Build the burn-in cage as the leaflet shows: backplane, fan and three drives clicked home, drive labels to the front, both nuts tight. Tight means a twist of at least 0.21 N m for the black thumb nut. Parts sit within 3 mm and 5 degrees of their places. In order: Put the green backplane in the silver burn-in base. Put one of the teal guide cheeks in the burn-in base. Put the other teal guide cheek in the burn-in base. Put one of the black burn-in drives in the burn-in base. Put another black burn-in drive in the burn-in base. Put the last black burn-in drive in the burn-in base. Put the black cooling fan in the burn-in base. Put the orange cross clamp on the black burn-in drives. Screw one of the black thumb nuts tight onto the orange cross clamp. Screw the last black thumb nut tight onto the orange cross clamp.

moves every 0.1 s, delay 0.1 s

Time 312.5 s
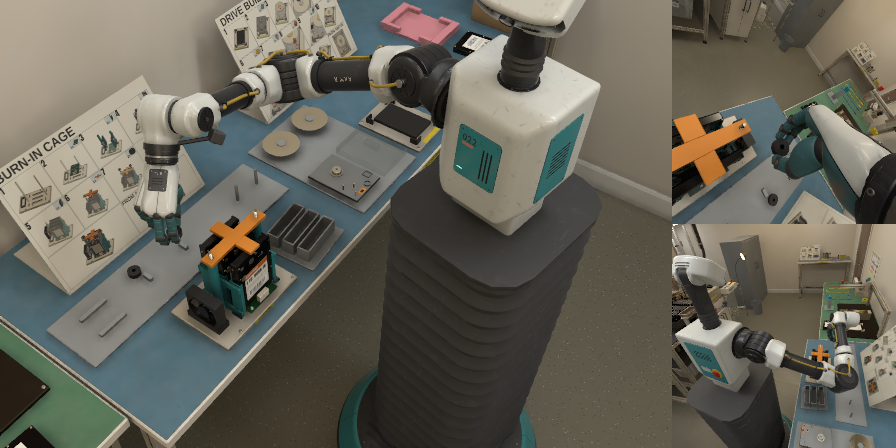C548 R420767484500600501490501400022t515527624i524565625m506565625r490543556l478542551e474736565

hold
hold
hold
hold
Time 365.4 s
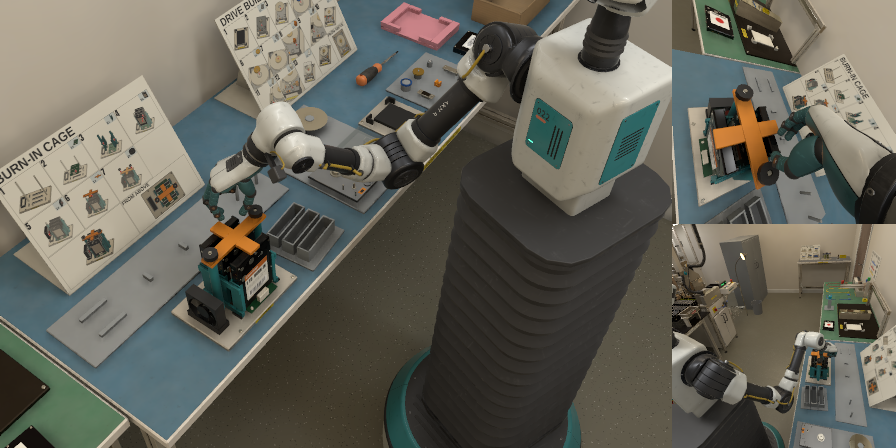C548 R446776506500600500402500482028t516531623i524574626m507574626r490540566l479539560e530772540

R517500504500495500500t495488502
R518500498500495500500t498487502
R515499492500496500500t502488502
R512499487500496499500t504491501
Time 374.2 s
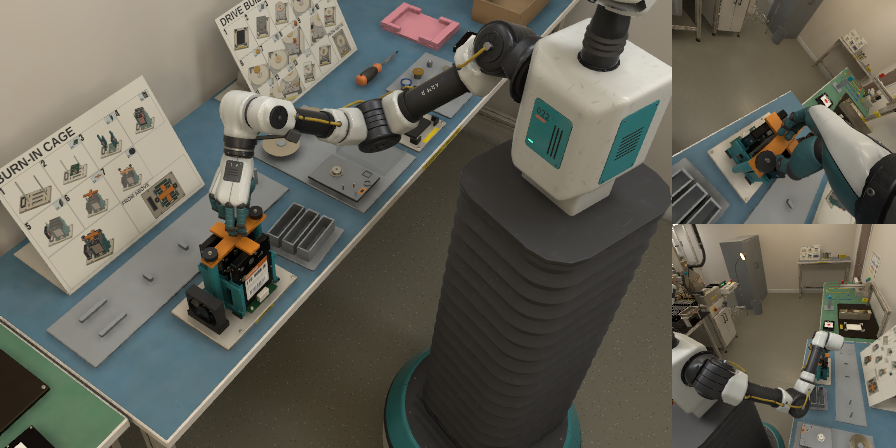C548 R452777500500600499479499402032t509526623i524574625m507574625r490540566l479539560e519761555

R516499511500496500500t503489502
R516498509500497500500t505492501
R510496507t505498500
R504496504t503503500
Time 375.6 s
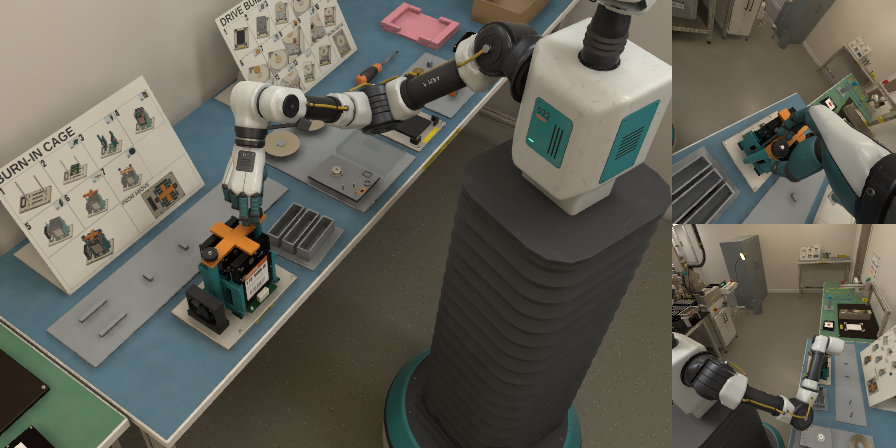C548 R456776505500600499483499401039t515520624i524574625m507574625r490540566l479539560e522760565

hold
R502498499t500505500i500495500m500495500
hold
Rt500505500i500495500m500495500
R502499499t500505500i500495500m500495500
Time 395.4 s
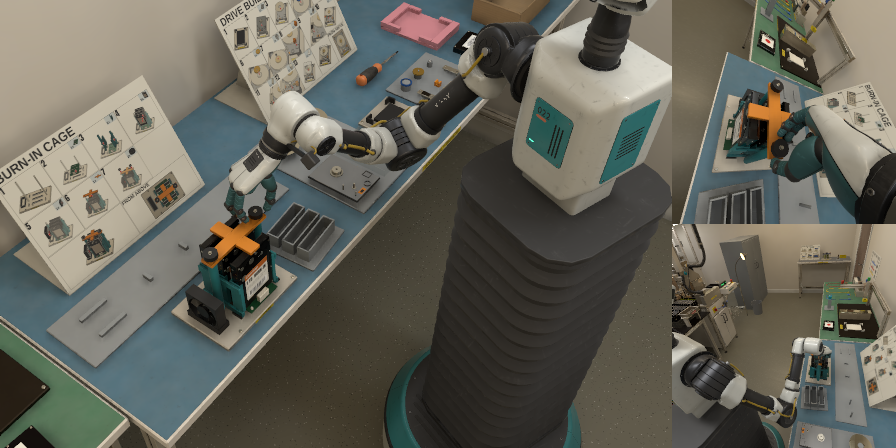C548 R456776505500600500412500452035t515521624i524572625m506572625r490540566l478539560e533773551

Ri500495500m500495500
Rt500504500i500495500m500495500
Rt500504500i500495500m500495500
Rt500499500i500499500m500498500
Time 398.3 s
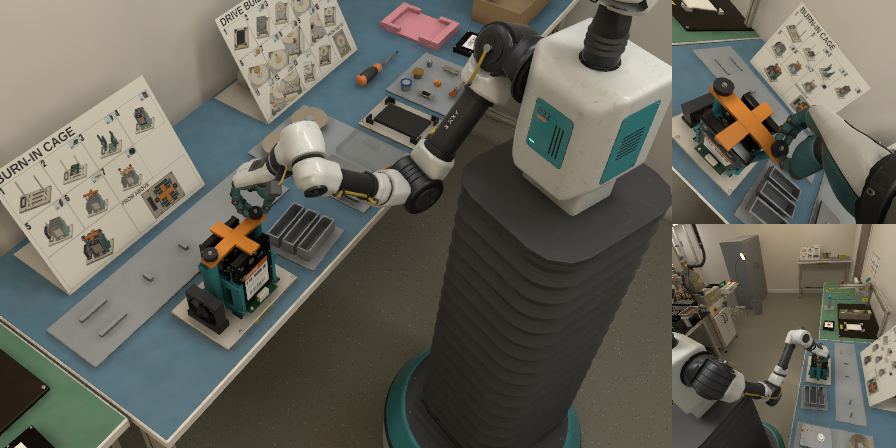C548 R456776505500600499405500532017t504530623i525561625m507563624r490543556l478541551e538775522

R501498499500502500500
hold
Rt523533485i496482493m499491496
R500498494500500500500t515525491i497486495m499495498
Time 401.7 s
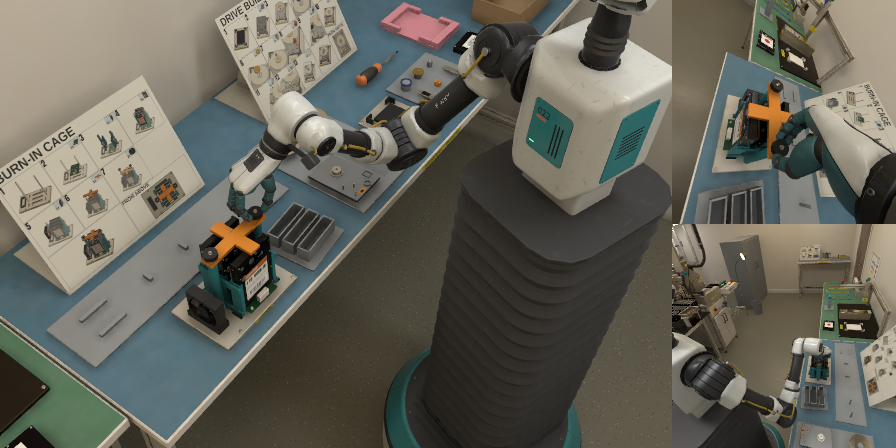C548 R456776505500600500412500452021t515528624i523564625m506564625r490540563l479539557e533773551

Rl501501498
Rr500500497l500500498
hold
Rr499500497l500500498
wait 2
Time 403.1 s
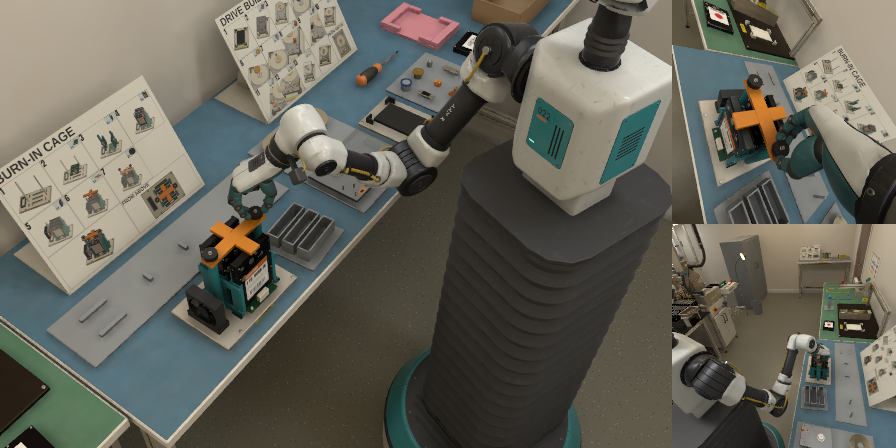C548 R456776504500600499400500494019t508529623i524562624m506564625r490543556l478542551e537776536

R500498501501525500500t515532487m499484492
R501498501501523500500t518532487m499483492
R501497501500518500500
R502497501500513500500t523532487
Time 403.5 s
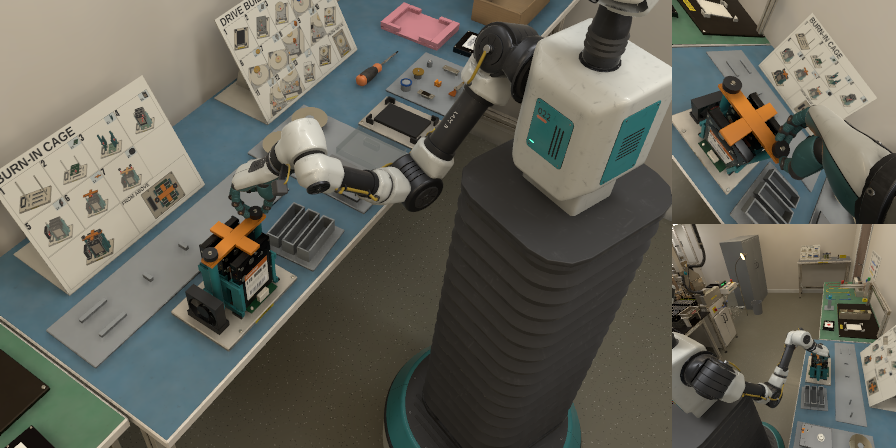C548 R456776504500600499403500526018t503530623i524560624m508565625r490543556l478542551e539776525

hold
Rt525533486m497482492
hold
Rt526533485
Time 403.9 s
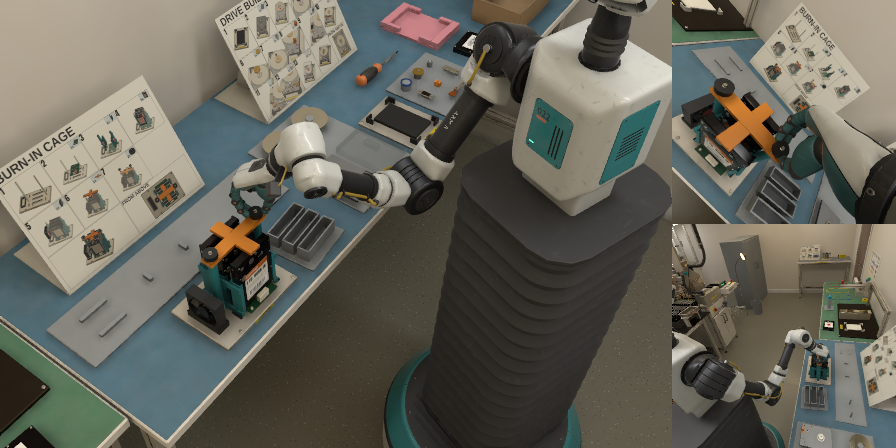C548 R456776505500600499405500533018t504530623i524561624m507564625r490543556l478542551e539775522

Rt525532486i496486495m499484493
R500498498500499500500t513517496i497492498m500493497
R500497497500493500500t497500500i500498500m500502501
R499497495500487500500t495498499i501500499m500506501
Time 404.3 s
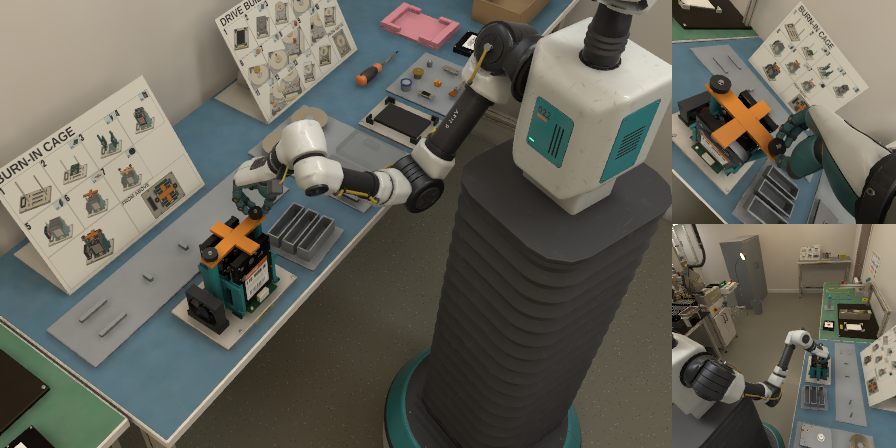C548 R457776506500600500405500531017t510530623i524565625m506559624r490543556l478542551e539776523

R500498495500482500500t496496499i501502499m500508501
R501499496500481500500t502491500i500507499m501511500r500499502l500499501
R502499499500482500500t507492501i500507501m501510500r500497503l501497503
R502498501499481500500t509494501i499504501m500505500r500498506l501498505
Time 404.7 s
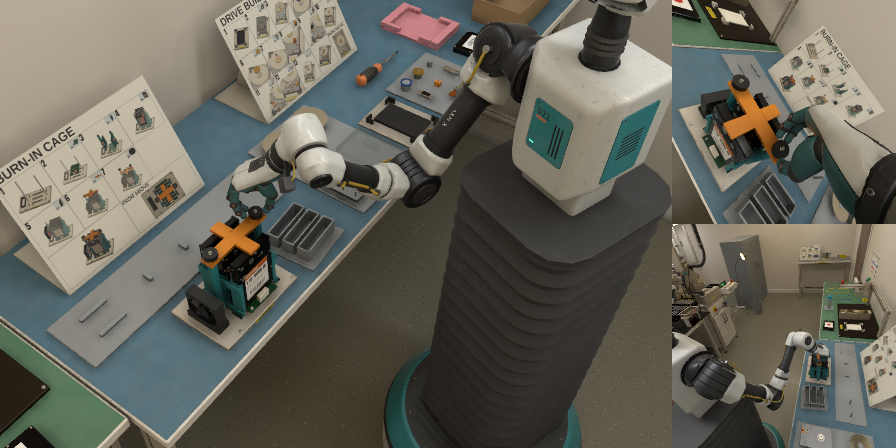C548 R456776504500600500400500508031t506523623i525569624m506570625r490542557l478541551e538776528

R502498501499475500500t506499501r500499504
R502498500500471500500t503502500i499500500m500498500r500500503l500500502
R502498499500470500500t502502500r500500502l500500502
R502499499500475500500r500500502
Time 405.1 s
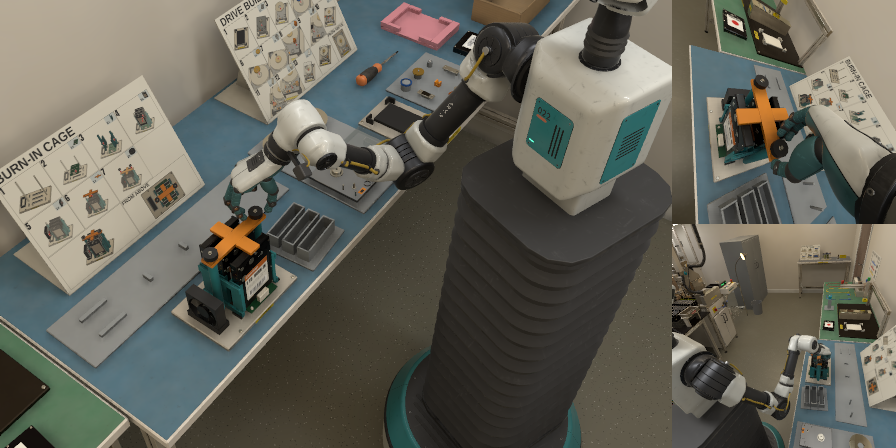C548 R456776505500600500406500467036t514521624i524571625m506572625r490540562l478539556e535775544

R502498499499483500500r500500502
R502498498499490500500r500500502l500500502
Rr500500502
R501498499r500500502
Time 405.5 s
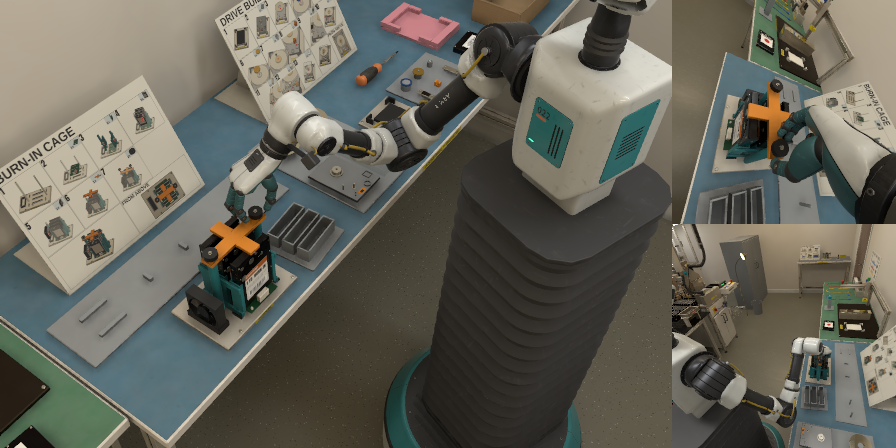C548 R456776504500600500412500452035t515521624i524572625m507571625r490540565l478539558e533773551

Rl501500501
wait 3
R501499499t500504500i500495500m500496500
hold
R501499499m500496500
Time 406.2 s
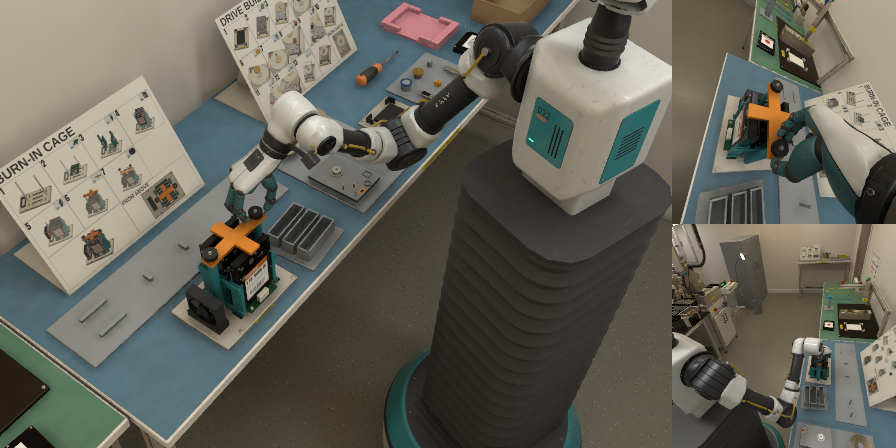C548 R456776505500600499412500452034t515522624i524571625m507571625r490540566l479539559e533773551

Rt500503500i500495500m500496500
Rm500496500
Rt500503500i500495500m500496500
Rt500505499i499497499m500498499
Rt502518495i498492497m499492497r500500497l500500498
Rt503529489i498486495m499487494
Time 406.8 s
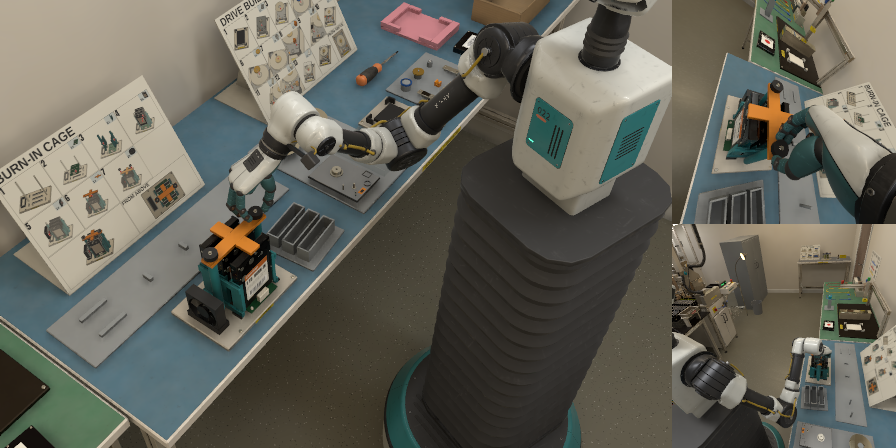C548 R456776504500600499412500452023t515527624i524564625m506565625r490540565l479539559e533773551

Rt503531488i498485495m499486494r500500497l501500497
Rt504531488i498484494m500485493r500500497
Rr500500497l501501497
Ri497484494r500500497
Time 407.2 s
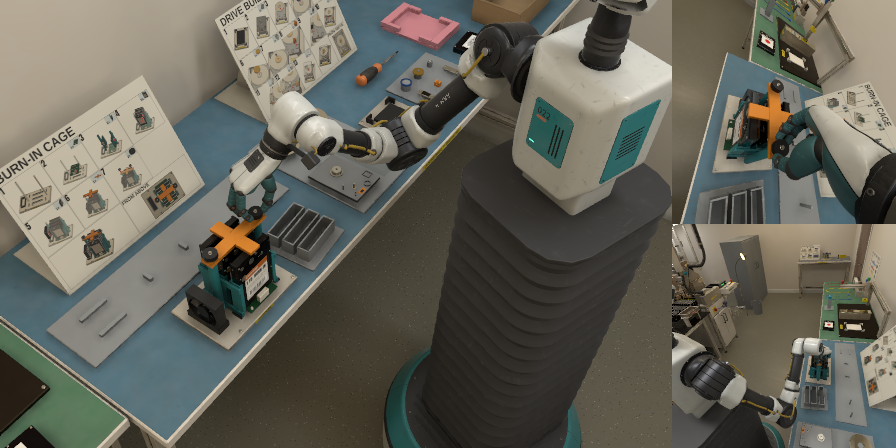C548 R456776505500600499412500452020t515529623i524563625m506564625r490540562l480539556e533773551

Rm499485494r500500497l500500498
R501498499r500500497l500500498
hold
hold
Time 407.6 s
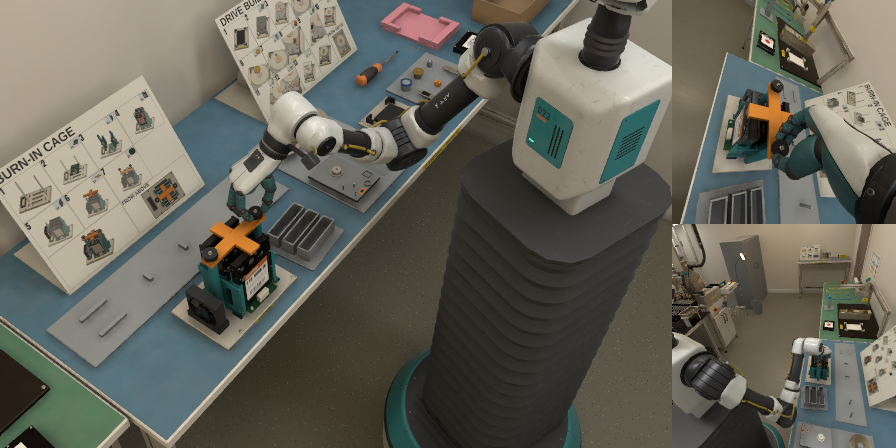C548 R456776505500600499412500452020t515528624i524563625m506564625r491540559l479540553e533773551

R501498499500505500500t503531488r499501499l500501499
R501498499500510500500
R500498500500517500500
R500498500501522500500t505531488r500501499l500501499
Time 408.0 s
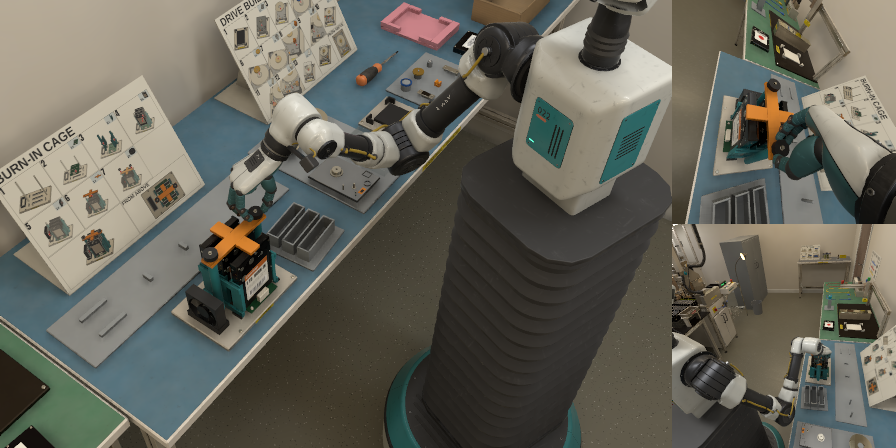C548 R456776504500600499407500463020t513528624i524563625m506564625r490541557l479541552e535775546

R500498500501525500500
R500498500501526500500
R500498501500527500500t511531488r500501499
R500498501500527500500
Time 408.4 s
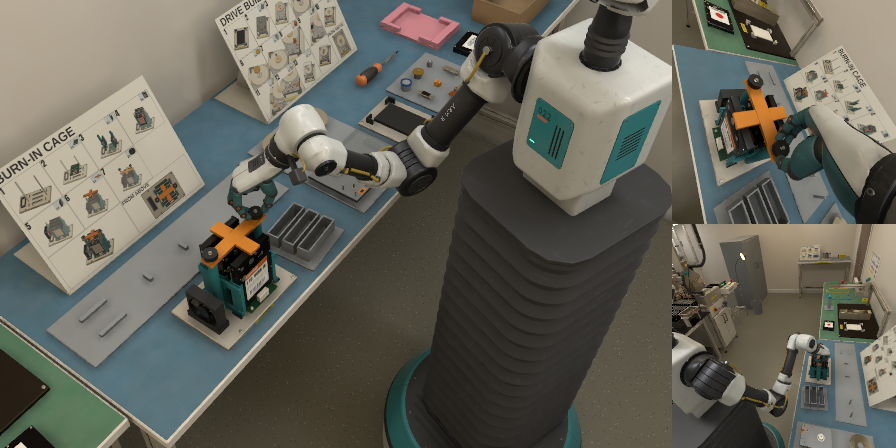C548 R456776504500600499400500498019t507529623i524561624m506564625r490542556l478542551e538776533

R500498501501525500500t515531488i497486495m499485493r500502499
R501498500501523500500
R501498500501518500500t519531488
R501498500501513500500
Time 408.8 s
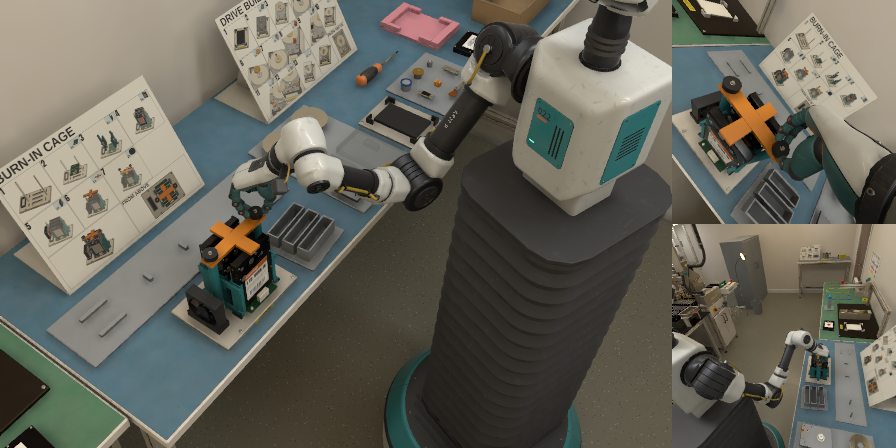C548 R456776504500600499403500526018t504530622i525560624m506564625r490543556l478542551e538776525

Rt522531487
hold
Rt524532487i496485494
hold
R501498499t525532486
R501498499500497500500t514517496i497492497m500493497
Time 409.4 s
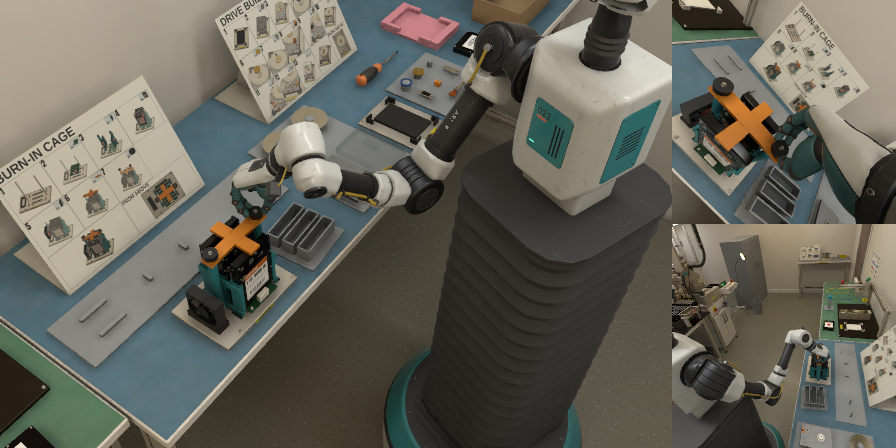C548 R456776505500600500406500533017t505530622i525561625m506562624r490543556l478542551e539775522

R501498499500490500500t499500500i500499500m500499500
R501498499500484500500t499498500i500502500m500502500
R501498500500481500500t500496500i500504500m500504500
R502498500500485500500t503491500i500510500m500510500r500499502l500499501
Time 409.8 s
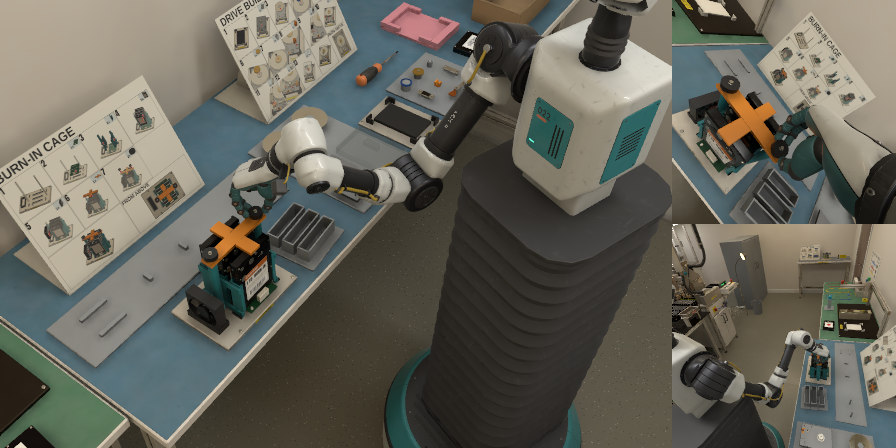C548 R456776505500600500401500517021t504527623i526563625m505564624r490543556l478542551e538776527

R502498500500492500500t507492501i499511500m501511500r500496504l501497503
Rt508495501i499507500m501506500r500499505l500498505
Rt507499501m501501500r500499503l500499503
Rm500499501r499501505l500500502
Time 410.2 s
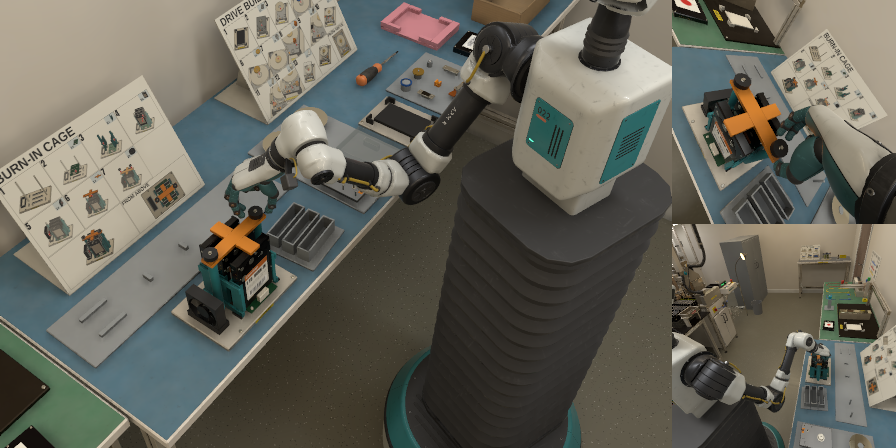C548 R456776505500600500400500506039t511520624i525573625m506574624r490541560l478539555e538776530

Ri499500501l501500502
hold
R501499500t501501500r500500502l500500502
R501499501l500500502
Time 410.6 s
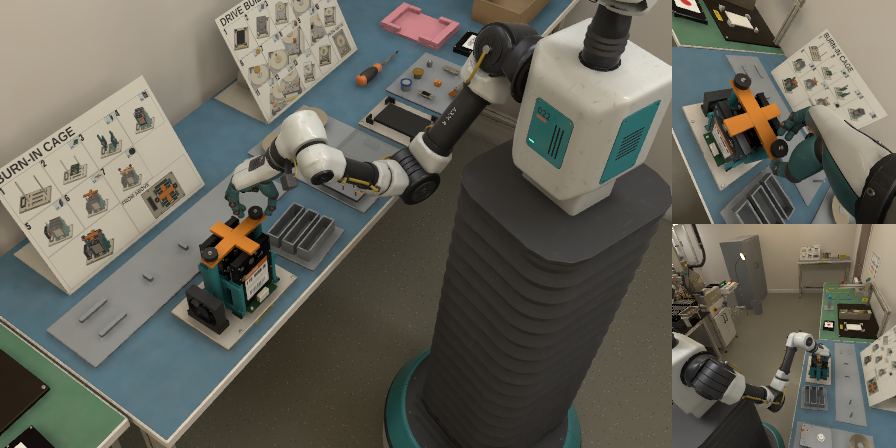C548 R456776505500600500400500506038t514520624i524573626m506573625r490541564l479539557e538776530

hold
Rr500499501
Rl501500501
hold
Ri500498500m500499500
R502498499500496500500t501505499i500496499m500497499r500500499l500500499
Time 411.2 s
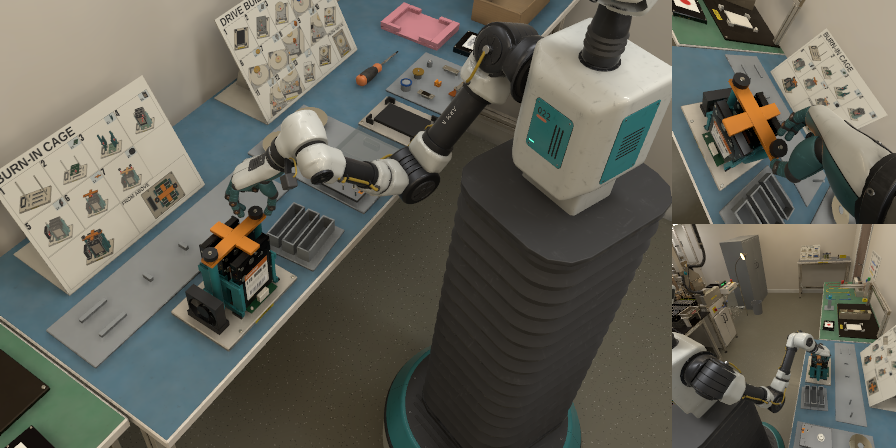C548 R456776505500600500400500506038t515521624i524573626m506573625r490540566l479539559e538776530

R502498499500491500500t500500501i500499500m500499500r501500500l500501500
R501499498500483500500t500500501l500500501
R501499498500477500500r500500501l500500501
R501498498500476500500
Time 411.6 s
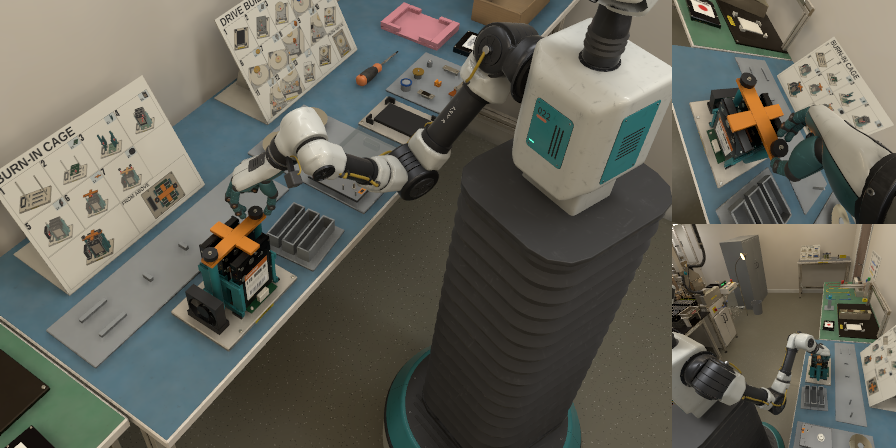C548 R456777505500600500400500494035t515522625i524571626m506572625r491540566l479539559e537776534

R501497499499478501500
R502498499499484500500
R502498498499489500500
hold
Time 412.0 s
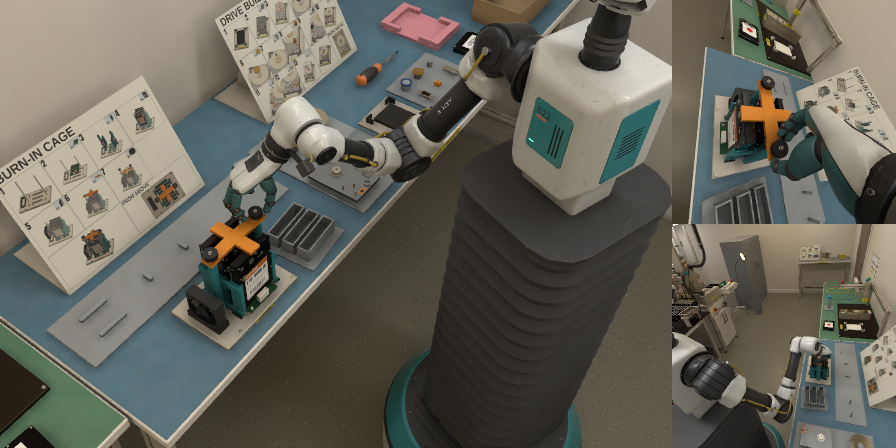C548 R456777505500600500406500465035t515521625i524572626m506572625r490540566l479539560e535775546

hold
R501499500500500500500
R501499500
hold
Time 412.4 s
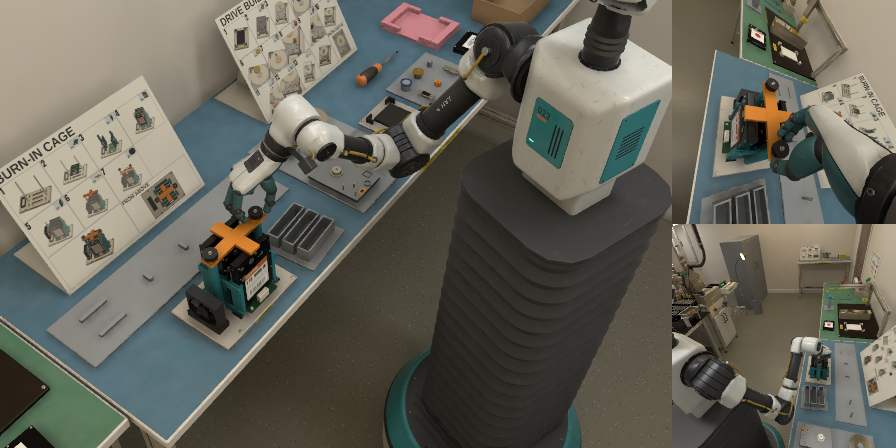C548 R456777504500600499408500460035t515521625i524572626m506572625r490540566l479539560e534774548

R501498499t500507500i500494500m500495500
R502497499
Rt500507500i500493500m500495500
Rt500501500i500493500m500495500
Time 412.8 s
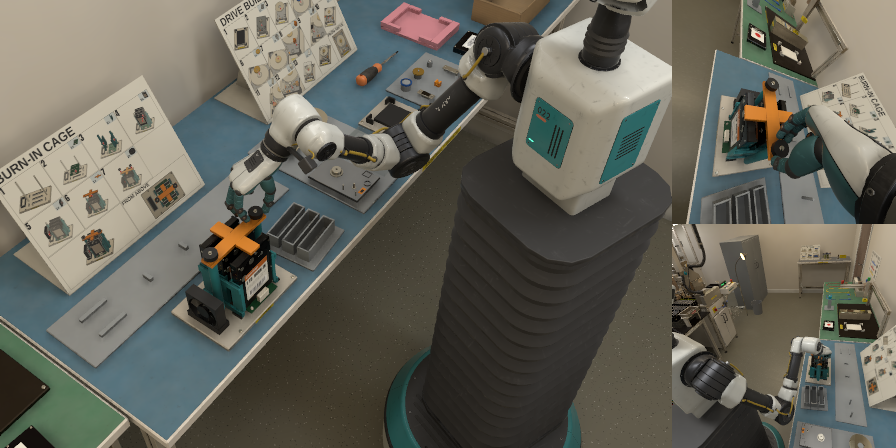C548 R456776504500600499408500460027t515525625i524567626m506568625r490540566l479539560e534774547

Rt500500499i500493499m500495500
Rt501504499i500497499m500499500
Rt502517496i499493498m500495498r500500498l500500499
Rt503530490i498488495m500490495r500500497l501500497
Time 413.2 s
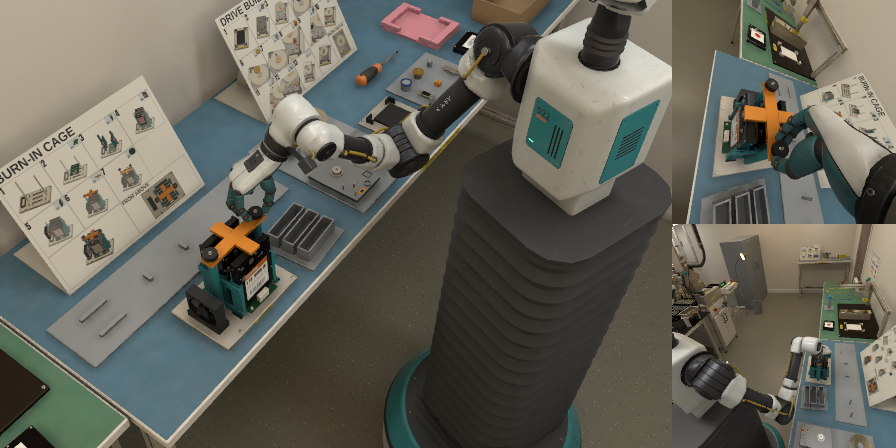C548 R456776504500600499408500460024t515525625i524563626m506565626r490540566l478539560e534774547

Rt504538485i497482494m499485493
Rt504536485i497482493r500500497l501501497
R500498499500505500500r500500497l501500497
R500498499500510500500t505535485
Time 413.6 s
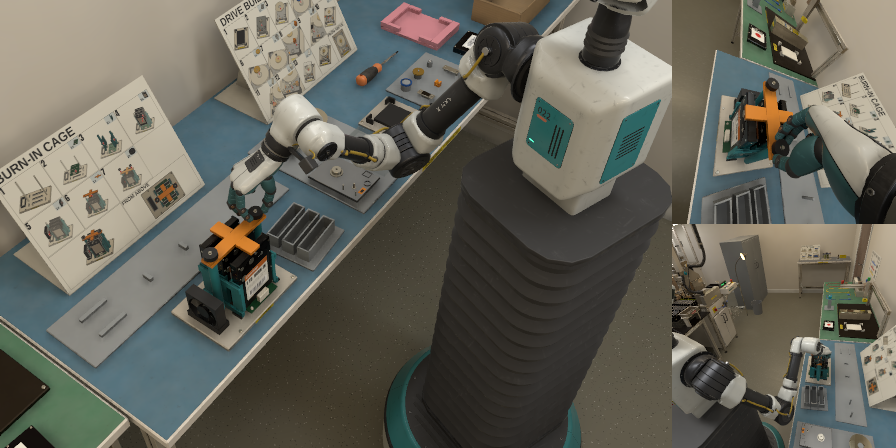C548 R456776504500600499408500461020t514529624i525563626m505564625r490540563l479540556e534774547

R500497499500517500500m500485493r500500497l500500498
R499497499501523500500
R499498499501526501500t509534486r500501497l500500498
R499498500501526501500
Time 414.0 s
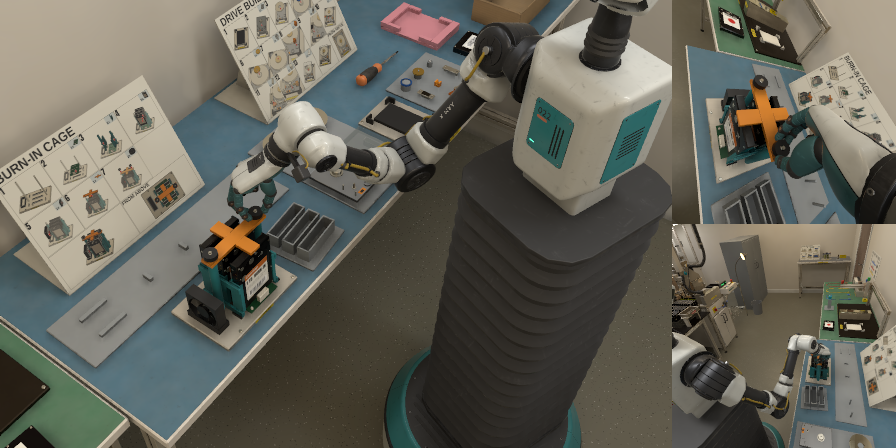C548 R456776504501600499401500485019t509529624i525561625m506564625r490540560l479540554e536776539

R499497500500526500500t514535485r500501498l500501498
R499497501500526500500
R499497501501526500500t518535485m499484492r499501498
R500497501501524500500t521535485m499483492l500501499
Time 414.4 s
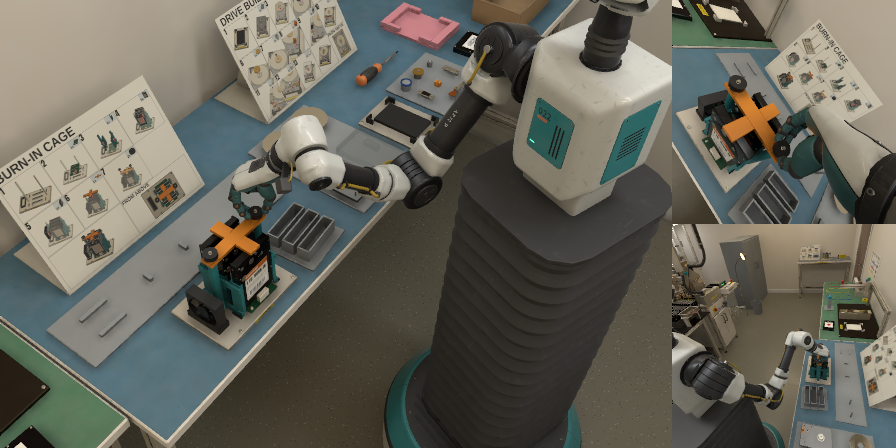C548 R456777504500600499403500524017t503530623i525559624m507565625r490541557l478541552e538776524

R500497500501519500500
R500497501501513500500t525535485r500502499l500501499
Rt526536484m498482492
R501497502500504501500t518536484
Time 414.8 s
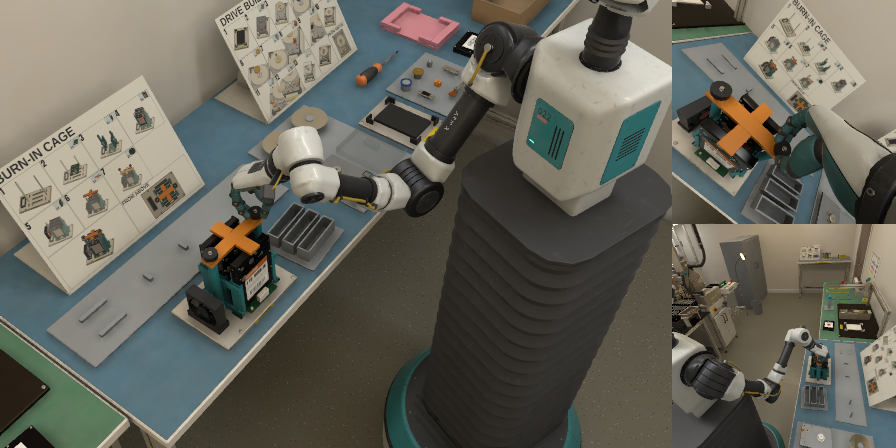C548 R456777503501600500409501541018t511529624i525558624m507566625r490543556l478542551e538774519

hold
hold
R501497503501494500500t513528490i497491497m498485494
R501497503501486500500t505510498i499497499m499495498
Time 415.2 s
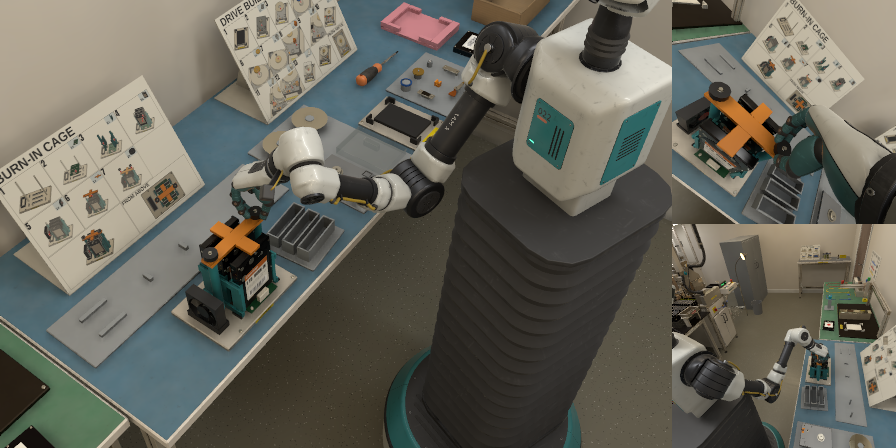C548 R456777503500600499409500541018t512529624i525558624m507566625r490543556l478542551e538775519

R501497503500482500500t499499500i500501500m500501500
R501497503500483500500t499497500i500503500m501504500
R502497503500489501500t498496499i500504499m501506500
R502498501500495501500t500491499i500513500m500509500r500498504l501498504
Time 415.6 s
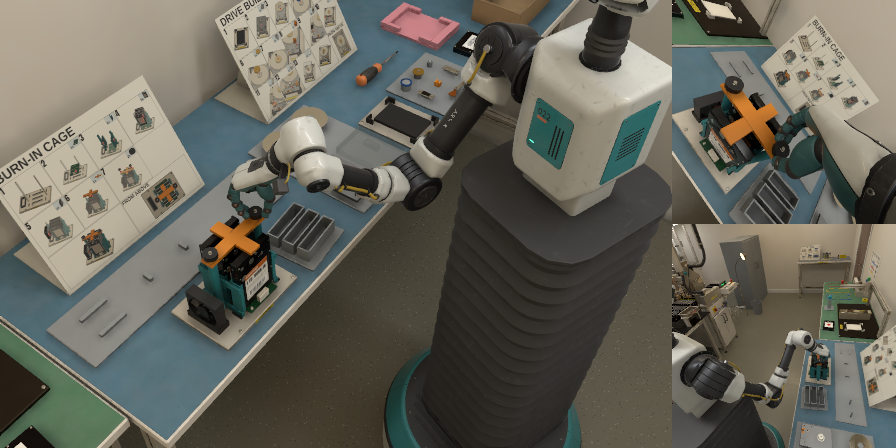C548 R456776504500600500402500518025t513524625i525561625m507568625r490543556l478542551e538776525

Rt501493499i500514500m499504500l500499503
Rt502497500i499511501r500498507l501498506
Ri499503501r500500504
Rt501502500i499499500r500500504l500500503
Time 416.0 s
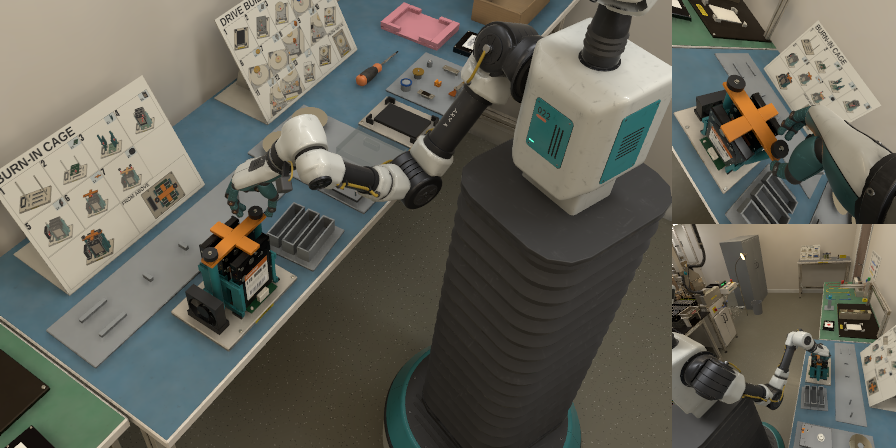C548 R456776504500600500401500516041t514518624i524575625m507573625r490541562l479539556e538776527

R501498500500499500500t501503500i499496500m500499500r500499504l500500503
R501498500500494500500t501509499m500496499r500499502l500500502
R501498500500487500500t500502500m500499500r500499502
R502498500500478500500t501511498i500495499m500494499r500500499l501500500
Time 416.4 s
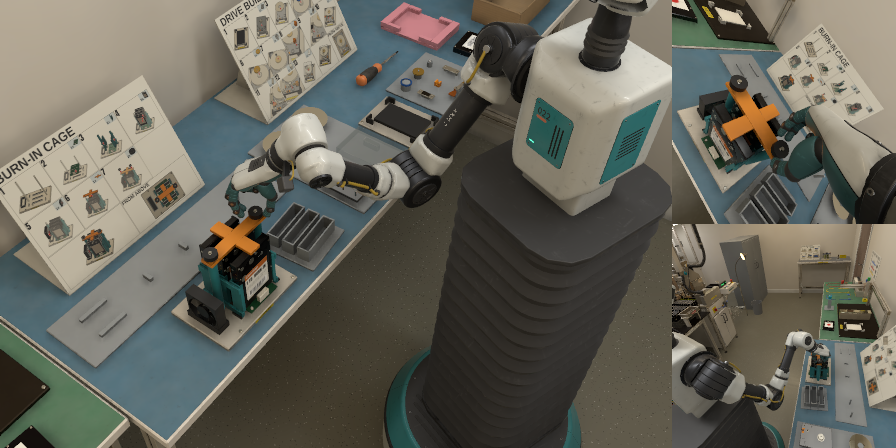C548 R456776504500600500401500510033t515524624i523572625m506571625r490540565l478539559e538776528

R502498500500471500500t500497501i501500500m500501501r500500501l501500501
R502499500500468500500
R501498499500467500500t498495501i500503501
R502498499500468500500t499498500
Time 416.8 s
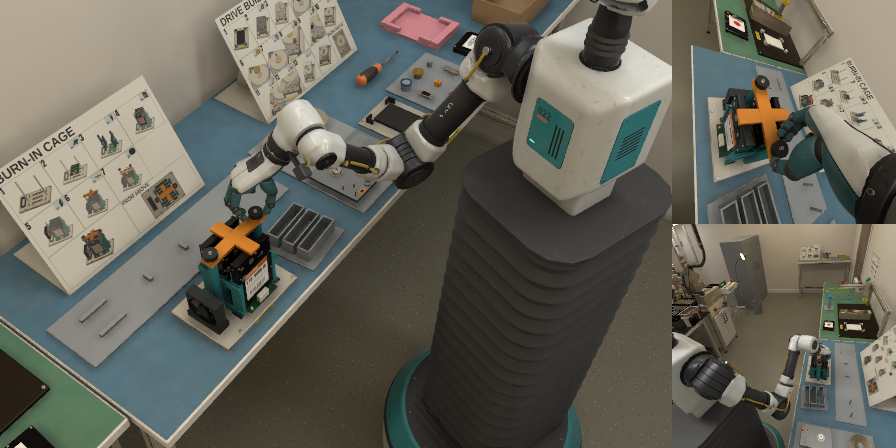C548 R456776505500600500406500465035t515522625i524571625m506571626r490540566l479539560e534775545

R502498499499470500500t499500500
R502498498499477500500t500501500
R502498498499485500500
hold
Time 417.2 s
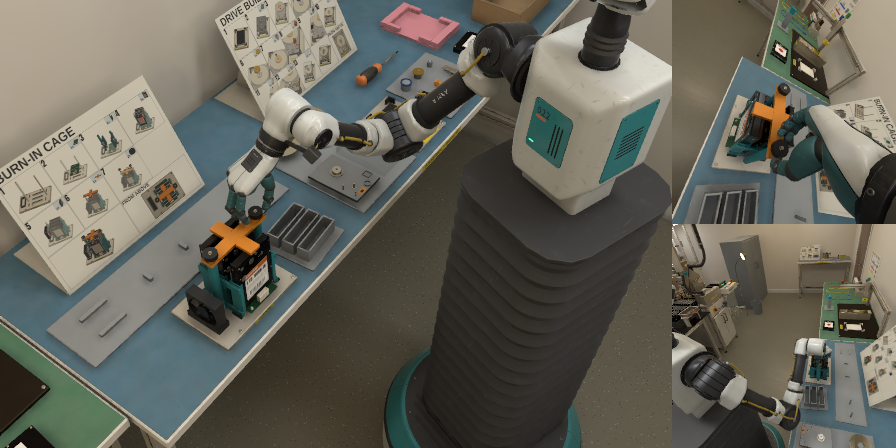C548 R456776504500600500422500438036t515521625i524572626m506572626r490540566l479539560e531771556

R501499499500498500500
hold
hold
R501498500
Rt500506500i500494500m500494500
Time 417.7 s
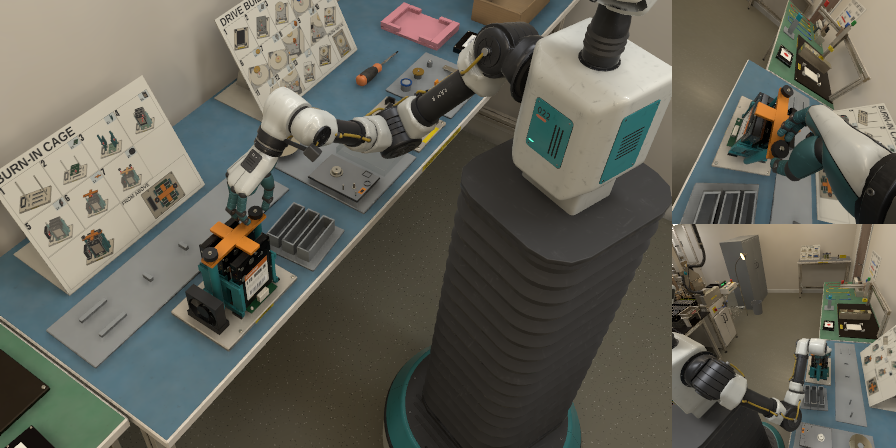C548 R456776504500600500424500435035t515522625i524572626m506572626r490540566l479539560e530770558

R502498499
Rt500506500i500494500m500494500
Rt500500499i500494500m500494500
Ri500494500m500494500
